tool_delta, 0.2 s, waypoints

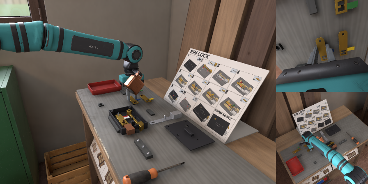R -30 430 899, 0 100 0, 90 0 43, 26. Camera 478, 0 41 91, 100 0 0

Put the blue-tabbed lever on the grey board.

R501500502500500500494
